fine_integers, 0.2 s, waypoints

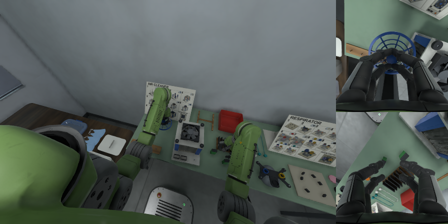R 453 -244 170, 0 0 -100, 69 72 0, 35, tips 18 -26 147, 18 25 146, -18 25 146, -18 -25 146. L 526 184 208, 1 1 -100, 35 -94 -1, 0, tips 19 4 146, 18 -6 146, -18 -6 145, -18 5 145. Base. Head 17 52. Camera 106 22 883, 59 18 -79, 30 -96 0
45337,-24380,16963,11734,29111,6,3480,1831,-2553,14669,1842,2526,14648,-1842,2502,14640,-1842,-2535,14647,52555,18449,20809,-30853,-5499,-158,0,1924,386,14557,1842,-593,14553,-1842,-551,14515,-1842,465,14513,0,0,0,2999,9013

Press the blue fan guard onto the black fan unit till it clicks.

45345,-24424,16951,11733,29110,19,3535,1831,-2552,14674,1842,2524,14627,-1842,2465,14636,-1842,-2545,14642,52122,13081,22809,-30964,-5385,-51,0,1796,-1552,13405,1842,2388,12658,-1842,2250,12718,-1842,-2332,12780,-35,4,0,2997,9013
